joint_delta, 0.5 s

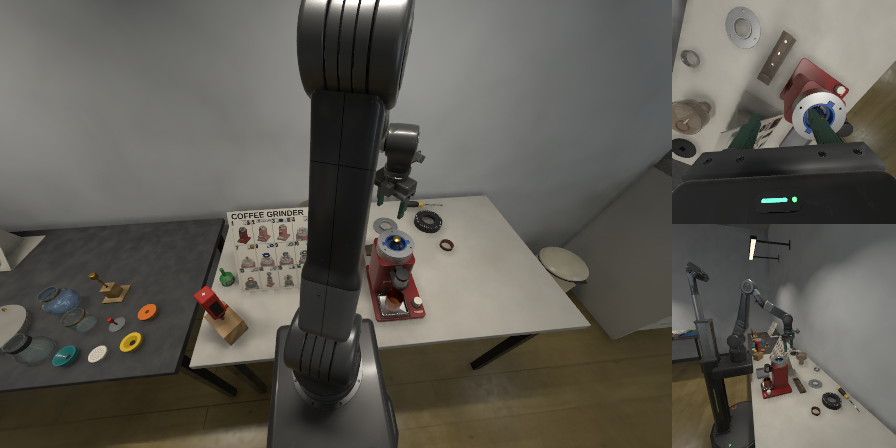R joints 21 27 94 -2 58 33, 445 -222 309, 1 -3 -100, -80 -60 1, 69. Torso joints 535. Base. Camera -89 -8 817, 69 -6 -72, -8 -100 0

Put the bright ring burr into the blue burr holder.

R448608398516500362500 B500500500
